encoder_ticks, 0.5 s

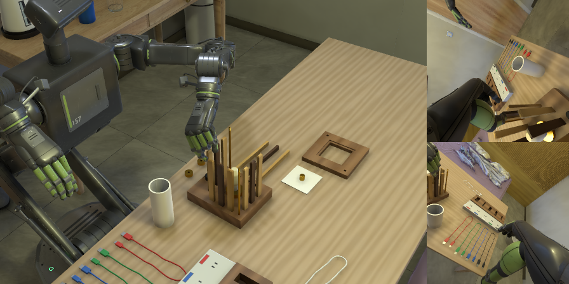R joints 7 115 30 117 -71 78 -142, 368 -327 306, 0 0 -100, 100 0 0, 96, tips 15 -12 123, 21 106 124, 4 106 125, -13 107 122, -28 104 102. L joints 91 29 -65 92 90 -71 -37, 532 25 212, 44 -1 -90, 2 100 0, 13, tips 15 -27 124, 15 -67 125, 7 -44 74, -10 -40 66, -21 -39 59. Torso joints 257. Base. Camera 1195 -809 1128, -47 61 -64, 80 59 -3
2126,3360,2392,3376,1235,2940,431,96,15,-12,123,21,106,124,4,106,125,-13,107,122,-28,104,102,3084,2383,1306,3096,3077,1238,1627,13,15,-27,124,15,-67,125,7,-44,74,-10,-40,66,-21,-39,59,257,0,0,2048

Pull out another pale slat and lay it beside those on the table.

2126,3359,2392,3376,1235,2940,430,96,15,-12,123,21,106,124,4,106,125,-13,107,122,-28,104,102,3077,2388,1305,3102,3074,1243,1627,13,15,-26,124,15,-67,125,7,-44,74,-10,-40,66,-21,-39,59,257,0,0,2048
